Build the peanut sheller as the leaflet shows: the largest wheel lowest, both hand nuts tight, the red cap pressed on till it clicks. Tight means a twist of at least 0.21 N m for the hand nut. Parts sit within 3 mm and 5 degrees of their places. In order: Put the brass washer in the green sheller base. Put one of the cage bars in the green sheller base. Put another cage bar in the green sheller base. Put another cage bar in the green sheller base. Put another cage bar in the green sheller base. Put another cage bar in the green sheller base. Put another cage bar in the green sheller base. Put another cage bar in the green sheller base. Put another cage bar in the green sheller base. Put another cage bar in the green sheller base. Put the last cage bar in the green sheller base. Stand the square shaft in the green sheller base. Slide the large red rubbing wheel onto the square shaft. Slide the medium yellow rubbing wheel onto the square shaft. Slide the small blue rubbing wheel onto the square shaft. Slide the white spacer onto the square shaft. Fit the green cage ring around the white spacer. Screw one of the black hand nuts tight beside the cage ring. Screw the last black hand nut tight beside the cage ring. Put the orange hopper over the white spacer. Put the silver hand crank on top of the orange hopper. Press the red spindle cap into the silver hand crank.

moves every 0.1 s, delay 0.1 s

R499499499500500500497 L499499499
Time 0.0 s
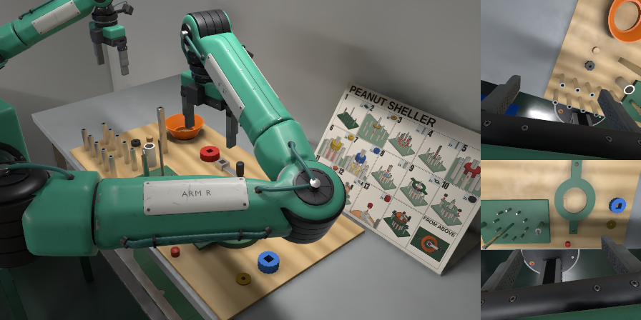C533 R486614449500600500574500433110e523598374 L408621561500600500574500433110e325605544

R500501497499501501500
R500504494497502503494e501498495
R501507490495504505500e502495489
R501510486494506508494e502494484
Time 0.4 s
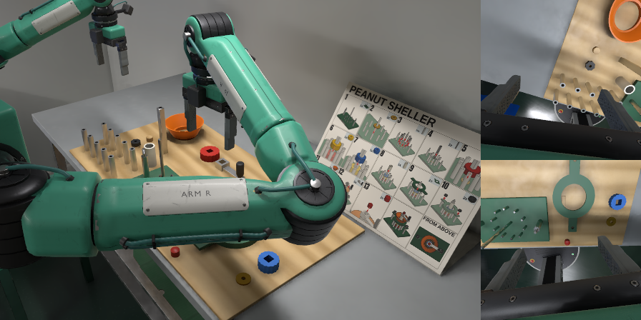C533 R486615448497600497573500432101e524598373 L408622561500600500574500433110e325605544

R501513483493507509500e502494480
R501515481492507509494e502494480
R501515481492507509500e501494481
R502514482492507509494e501495481
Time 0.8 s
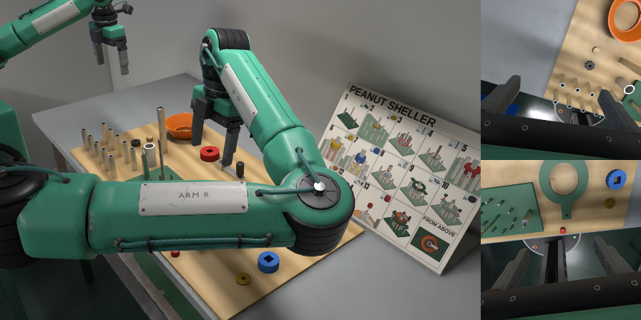C533 R486622441483598487565501424089e524595365 L408622561500600500574500433110e325605544

R502513483493507509500e500494483
R501515483493507510497e500496484
R501512486493506508500
R500509489495504506500
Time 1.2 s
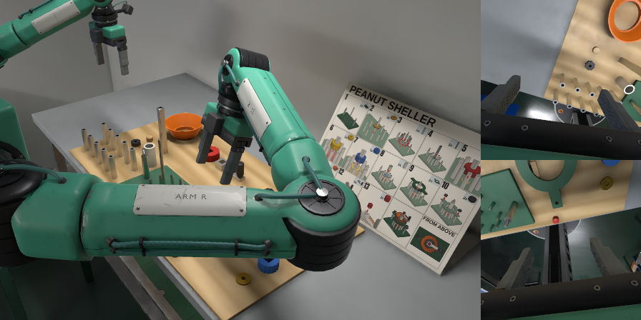C533 R487628434468592479557501418080e524593357 L408621561500600500574500433110e325604544

R499505493497502504500
R499502497
hold
hold
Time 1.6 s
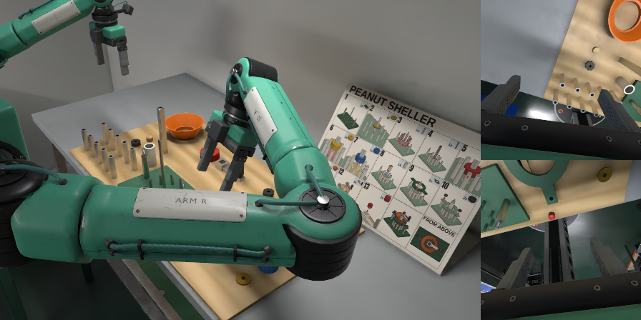C533 R487630432463590476555500416080e524594354 L408621561500600500574500433110e325605544

hold
L500499499
hold
R499498498
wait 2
R500500498500501500496
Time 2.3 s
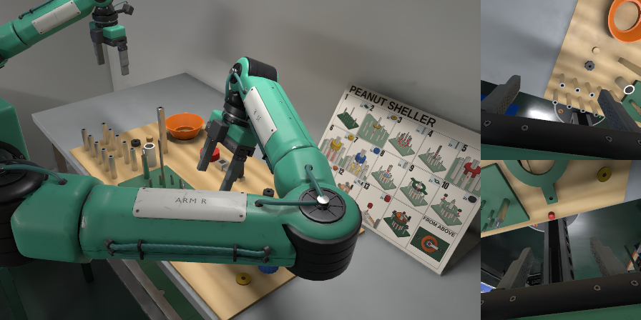C533 R487630432463590476555500416080e524594354 L408621561500600500574500433110e325604544

R503506494
R506513488500501500493
R510521481500502500500
R514527476500503500492e496506474
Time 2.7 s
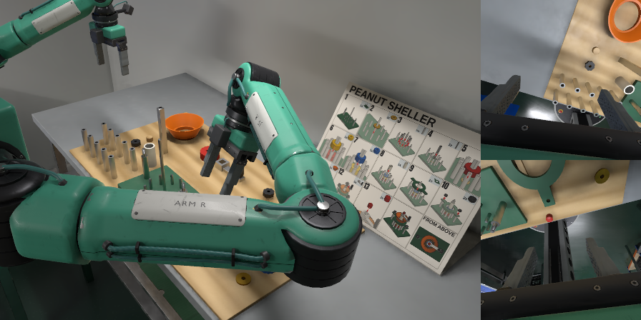C533 R488631430463590477554500416069e524595351 L408621561500600500574500433110e325604544

R515529473500503500500
R514530472500503499493
R514531473500503499500
R515532475500503500495
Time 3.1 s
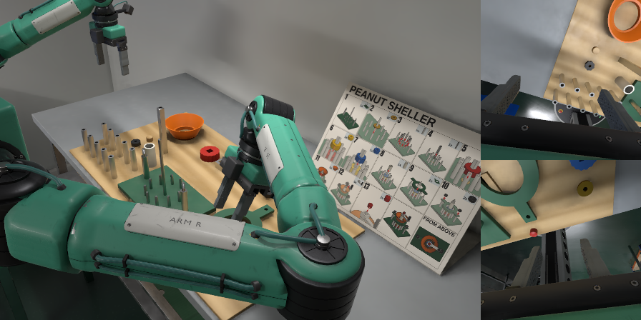C533 R495645419462590478550500413054e521598337 L409621561500600500574500433110e325604544

R515534478500502500500
R512535482
R507529488500501499500
R503521492
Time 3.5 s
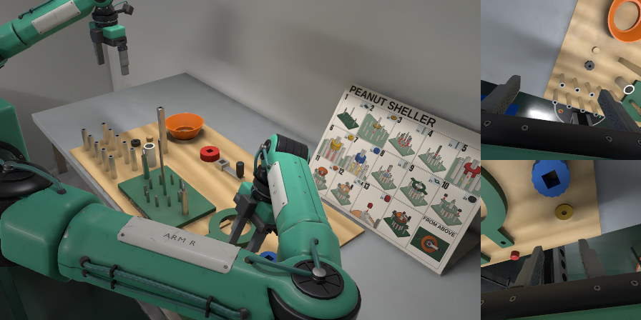C533 R501660409461590479547500412049e518601328 L409621561500600500574500433110e325604544

R500511496
R499503499500500500503
hold
R499499500500500500496
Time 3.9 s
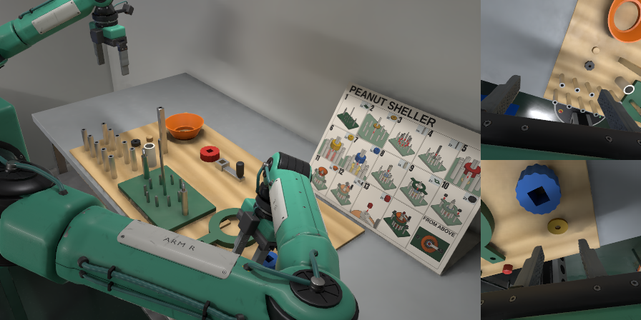C533 R502666407461590479547500412049e518603326 L409621561500600500574500433110e325604544

hold
R499499499
hold
hold
R499500500
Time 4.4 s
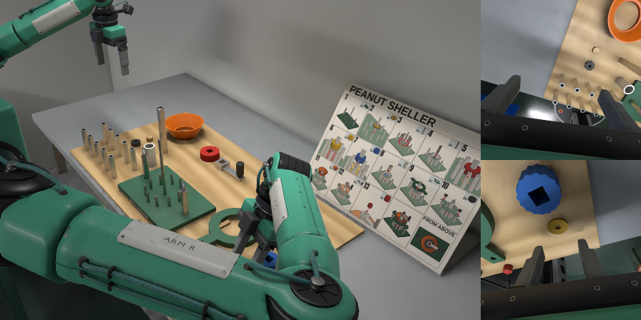C533 R502666407461590479547500412048e518603326 L409621561500600500574500433110e325604544

R500503500
R499505500500499500500
R498505499
R498505499
